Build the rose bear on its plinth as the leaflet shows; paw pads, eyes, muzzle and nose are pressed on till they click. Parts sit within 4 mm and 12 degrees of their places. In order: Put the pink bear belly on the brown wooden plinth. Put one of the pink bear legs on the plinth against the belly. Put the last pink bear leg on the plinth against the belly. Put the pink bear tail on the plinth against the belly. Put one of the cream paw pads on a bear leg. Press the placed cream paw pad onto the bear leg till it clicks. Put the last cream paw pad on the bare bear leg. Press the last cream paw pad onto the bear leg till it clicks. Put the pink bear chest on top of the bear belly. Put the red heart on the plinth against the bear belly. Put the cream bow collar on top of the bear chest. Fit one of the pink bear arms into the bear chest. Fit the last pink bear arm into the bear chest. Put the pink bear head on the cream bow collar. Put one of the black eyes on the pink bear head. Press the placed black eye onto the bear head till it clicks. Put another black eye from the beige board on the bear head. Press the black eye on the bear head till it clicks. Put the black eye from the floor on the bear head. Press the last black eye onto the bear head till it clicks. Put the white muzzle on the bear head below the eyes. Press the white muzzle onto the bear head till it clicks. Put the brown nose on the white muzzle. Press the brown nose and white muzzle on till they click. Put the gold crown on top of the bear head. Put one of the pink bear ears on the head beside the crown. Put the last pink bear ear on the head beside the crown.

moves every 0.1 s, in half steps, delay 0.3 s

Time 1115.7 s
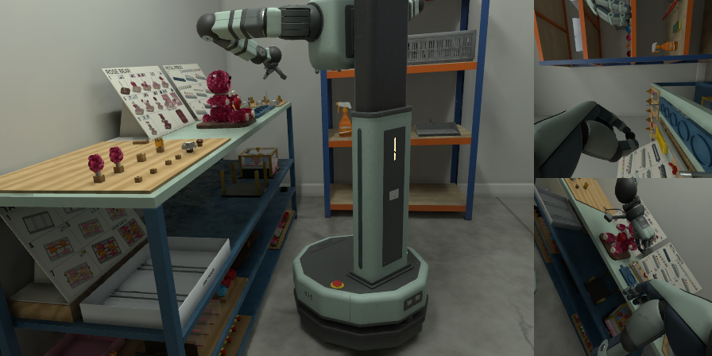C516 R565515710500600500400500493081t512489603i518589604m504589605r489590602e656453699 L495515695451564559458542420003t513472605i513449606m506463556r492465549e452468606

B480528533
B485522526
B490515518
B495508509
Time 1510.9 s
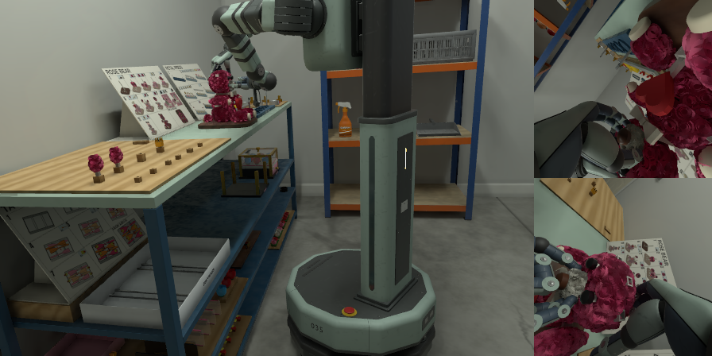C516 R449514684484597520417498444062t512490603i511591603m505536562r492534555e542448668 L464522671403500526474500403032t512486604i520441605m504441604r491464547e470466595

R507516492i511478505 L485496499
R507516492 L489498498
R505516495i508482504 L491498498
R505518497i508484503 L494498499
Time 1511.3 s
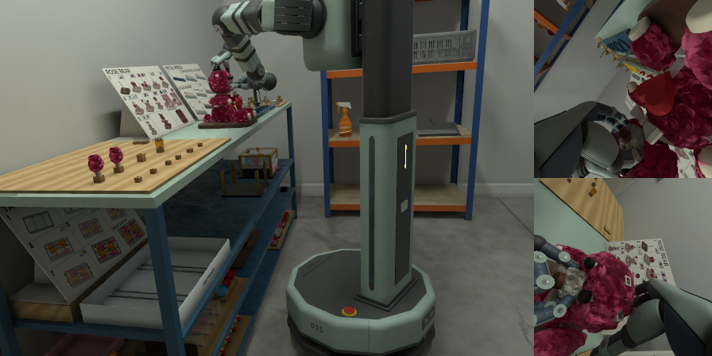C516 R448514684484597519418497443060t512490603i514588604m506536562r492534555e541449667 L464522671403500526474500403032t512485604i520441605m504440604r491464547e470465595

R503518497 L496498499
R503518497i505489502 L496498499
R503518497i504492502 L498498498
R503518497i502495501
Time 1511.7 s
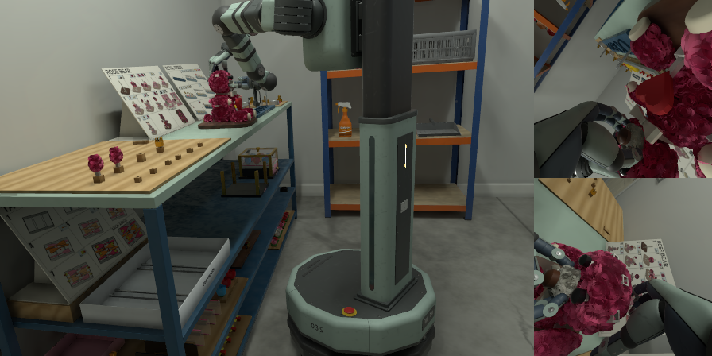C516 R446514684483597519419497442058t512490603i518583606m506536562r492534555e539451666 L464522671403499525475500403032t512485604i520440605m504440605r491464547e470465595

R502518498i502498500 L498500500
R499512496i501500500
R501506496i500502500
R502506498i499505499
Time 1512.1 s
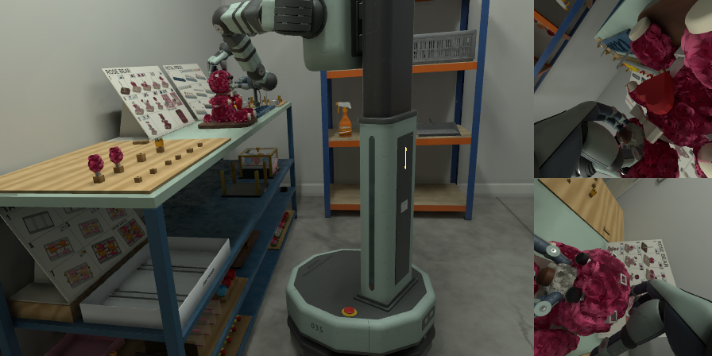C516 R445515685483597518419497441056t512490603i520579607m506536562r492534555e537454665 L464521670403499525475500403032t512484604i520439605m504440605r491464547e470465595

R500504498i498507498
Ri498507498
Ri496506498
Ri495505498
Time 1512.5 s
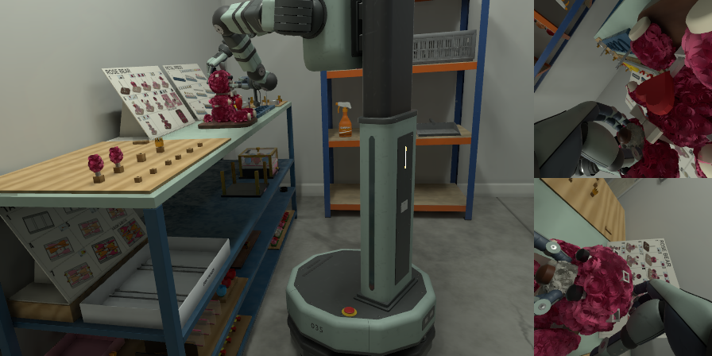C516 R444516685484597519420499440057t512490603i520581607m506536562r492534555e536457664 L464521671403499525475500403032t512484604i520439605m504440605r491464547e470465595

hold
hold
Ri499500500
R502498498
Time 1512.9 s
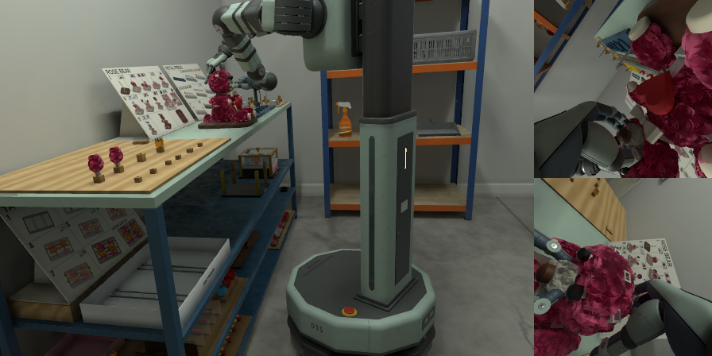C516 R444516685485597519420499440060t512490603i516588604m506536562r492534555e535457664 L464521671403499525475500403032t512484604i520440605m504440605r491464547e470465595

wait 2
Lt503477494i498511497m501510496
Lt502482496i499509498m501508497
L502498498t502485497i499507498m501506498
Lt502488498i499506499m500505498
L504498499t502489499m500504499
L505498497t501490499i499505499
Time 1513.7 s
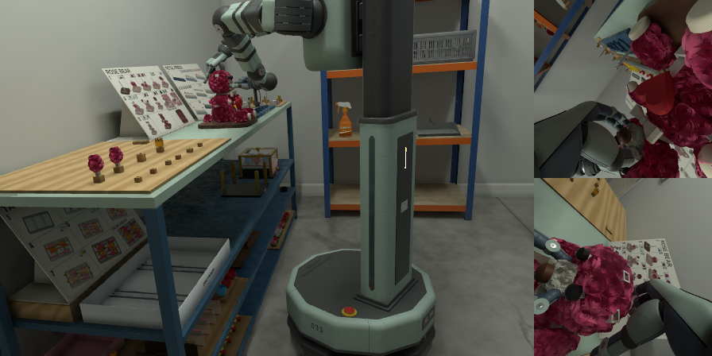C516 R444516685485597519420499440061t512490603i513589604m506536562r492534555e535457664 L464521671403499525475500403032t512484604i520439605m505439605r491464547e470465595

R503498497 L505500497t501491499
L505500497
L507498496t501492499m500503499r500500501
Li500504499
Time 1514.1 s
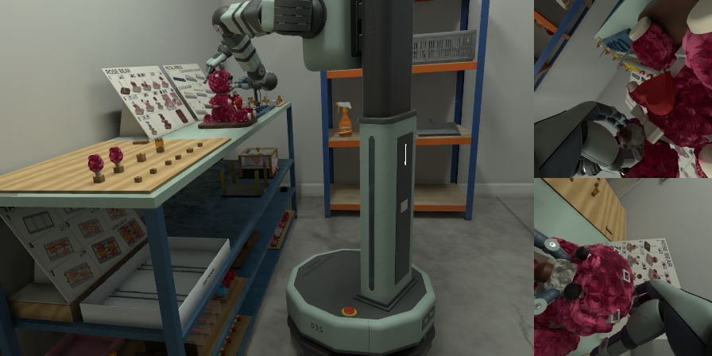C516 R443516685485597519420499440061t512490603i513589604m506536562r492534555e535457664 L464521670403499525475500403033t512485605i520439605m505439605r491464547e470465595

L510498498t501493499r500501501
Lr500501501
L510500498
Lr500500501
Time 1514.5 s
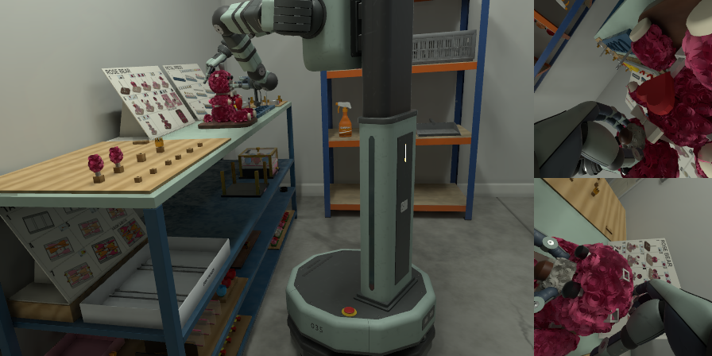C516 R443516685485597519420499440061t512490603i513589604m506536562r492534555e535457664 L464521670403499525475500403033t512485605i520439605m505439605r491464547e470465595

Lm500503499
Lt500496499i500502500m500501500
L500498498
hold
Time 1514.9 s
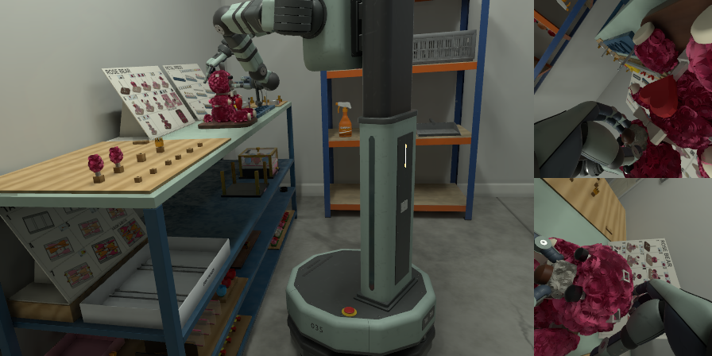C516 R444516685485597519420499440061t512490603i513589604m506536562r492534555e535457664 L466521670403499525475500403027t513481604i520442604m505441604r492465548e471466596

Lm500502500
Li499502500
L498498498
hold
Lt499497500i500503500
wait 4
L500498498
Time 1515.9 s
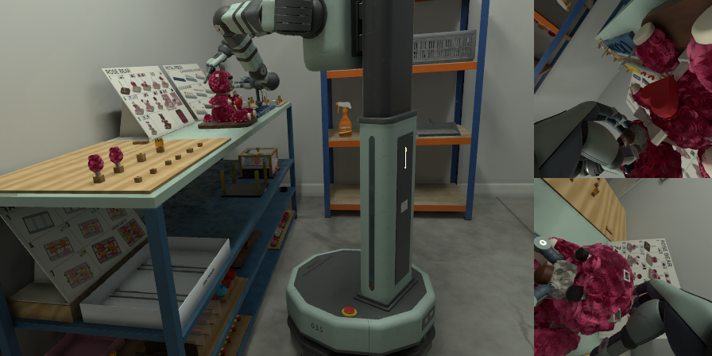C516 R444516685485597519420499440061t512490603i513589604m506536562r492534555e535458664 L466521670403499525475500403026t512480604i520442605m505441605r491464549e471465596

L501498496
Lt500495499i500503499m500503499
L502498498
L503498497
Lm500502500
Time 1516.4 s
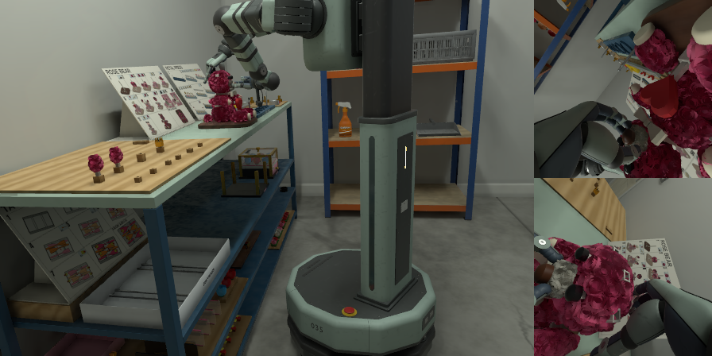C516 R443516685485597519420499440061t512490603i513589604m506536562r492534555e535458664 L466521670403499525475500403025t512480604i520443605m505442605r491464549e471465596

hold
hold
hold
L502498498
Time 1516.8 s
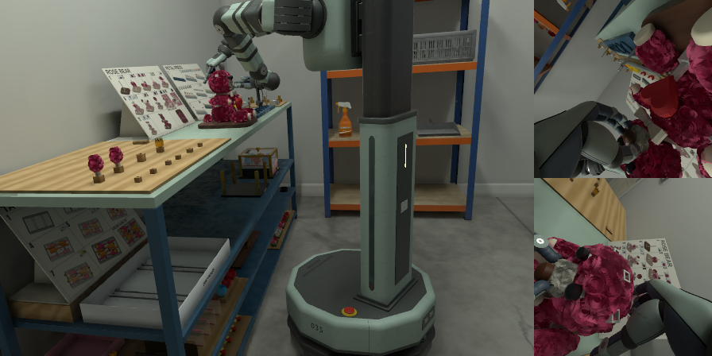C516 R443516685485597519420499440061t512490603i513589604m506536562r492534555e535458664 L466521670403499525475500403022t512478604i520444605m505443604r491464549e471465596

L503500497
hold
Lt500497500
Lt501497500
Lm500501500
Lt501497500i499502500m500502500
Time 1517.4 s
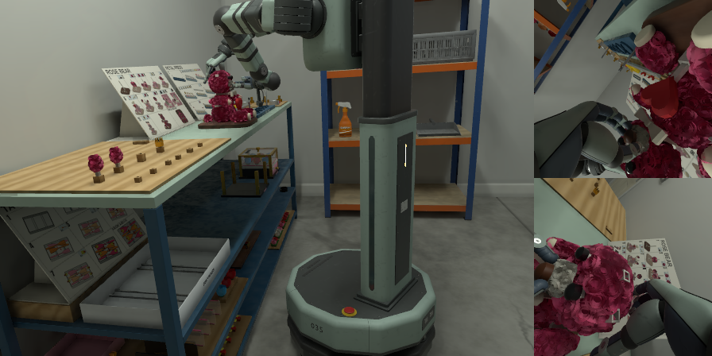C516 R443516685485597519420499440061t512490603i513589604m506536562r492534555e535458664 L467521670403499525475500403019t512477604i520445604m505444604r491464549e471466596

hold
L502498500
Lt501496499i500502500m500503499
L502498498
Li500502500
L502498498i500503500m500502500
hold
Lt501496499
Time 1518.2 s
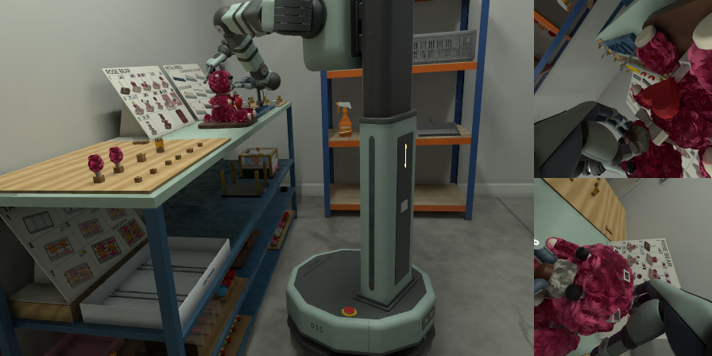C516 R443516685485597519420499440061t512490603i513589604m506536562r492534555e535458664 L467521670403499525475500403017t512475604i520446605m505445605r491464549e471466596

Lm500502499
Lt500497500m500502500r500501501
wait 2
Lr500500501
L502500498
L503500497
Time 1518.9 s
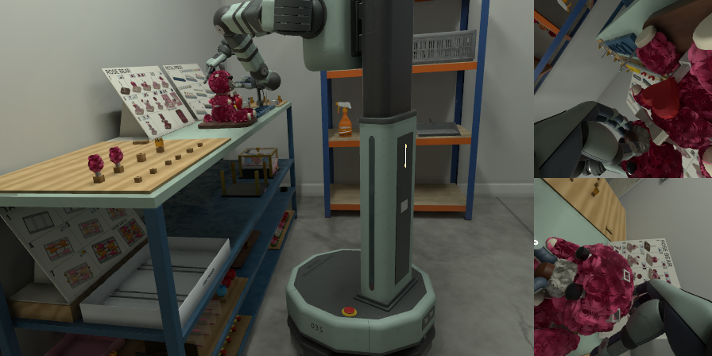C516 R443516685485597519420499440061t512490603i513589604m506536562r492534555e535458664 L467521670403499525475500403016t512475604i520447606m505446605r492465549e471466596

hold
L505498497
hold
Lt501495499i500503499m500502499
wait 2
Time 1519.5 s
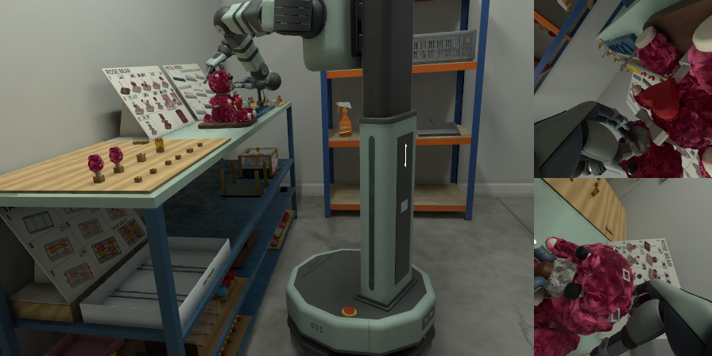C516 R443516685485597519420499440061t512490603i513589604m506536562r492534555e535458664 L468521669403499525475500403016t512475604i520447606m505446605r491465550e471466596

L505498497
hold
L508500498t500494498i499503499
L510500498i499504499
Lm500502499r500500499
L503498497t500499500i500501500m500502500
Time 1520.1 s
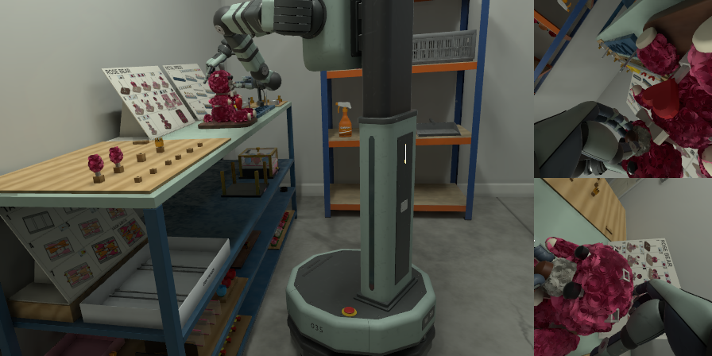C516 R443516685485597519420499440061t512490603i513589604m506536562r492534555e535457664 L468521669403499525475500403015t513475605i520447605m505447605r491465550e471466596

L502498498m500501500r500500501
L502498498r500500501
Lt500499500
Li500501500
R503498497 L503498497
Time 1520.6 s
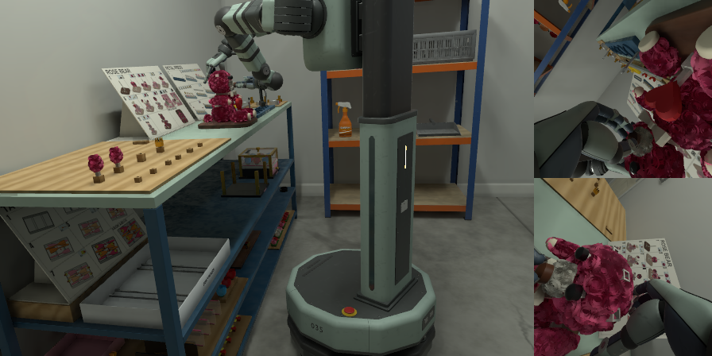C516 R443516685485597519420499440061t512490603i513589604m506536562r492534555e535458664 L469521669403499525475500403009t513471603i520450605m505449605r492465550e471466596

R503498503 L513498495t500504501i500496501m500496501r500500501
R503498512 L525498491t500513501i500488501m500489501r500501503
R504496520 L526494480502500498500t500518501i500483501m500484501r500501504
R508494525500502502500 L524486468502500491500t500515500i500486500m500487500r500501504
R515492531503506505500 L509468447506498482500t500509500e478468476
R522490536506508509500 L492454428509498474500e464450457
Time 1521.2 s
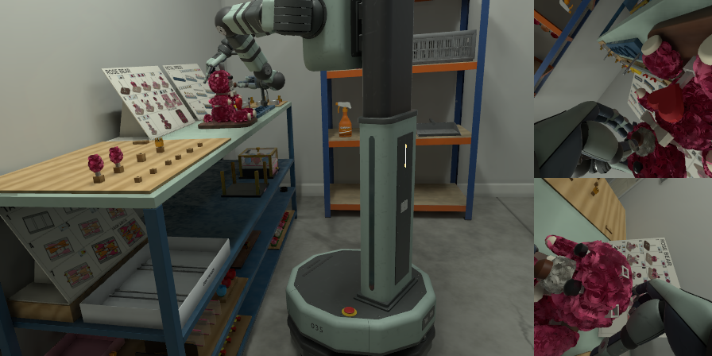C516 R443516687485597519420499440061t512490603i513589604m506536562r492534555e534460663 L472521668403499525475500403016t512474604i520446606m505445605r492465552e472466597

R525490531502510510500 L480458420506498470500
R522494524495510507500 L472470418504498471500
R518496515491512506500 L460486419502496471500
R516500507489514506500 L452502420497498470500
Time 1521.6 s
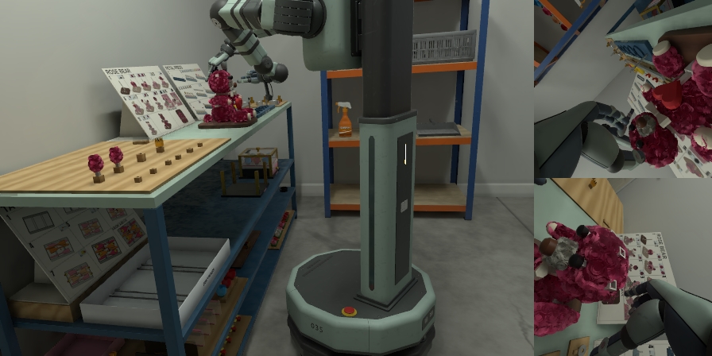C516 R445515695482596521418497443061t512490603i513589604m506536562r492534555e537459666 L474516658404511525476507403044t512489604i520433606m505432605r492466556e468459592

R517498502487512507500 L446510422496498470500e450482392
R516498500487512507500 L449510425494498475500e454500383
R513498501491508504500 L466508446496500482500e467516405
R508498500494504501500 L483504469498500490500e478522439
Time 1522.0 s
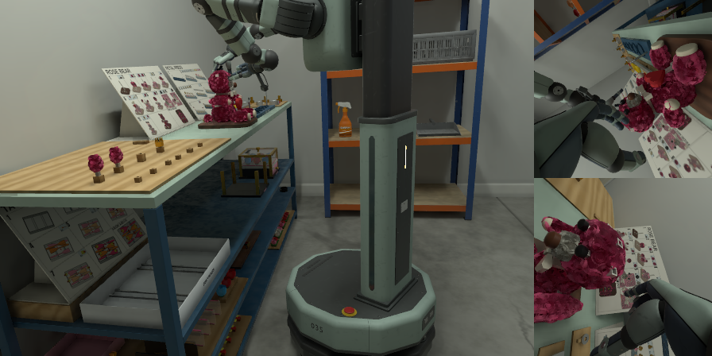C516 R449514699479596518413490451061t512490603i513589604m506536562r492534555e542456671 L466513640408533523480513403045t512490605i520432606m505432605r492466556e457450573

R507496503 L494504483498500492500e481538449
R506498501498502502500 L495504487499500494500e478562437
R506500499498504502500 L495504485499500494500e479582423
R506496499498504500500 L499502486500502492500e488594419
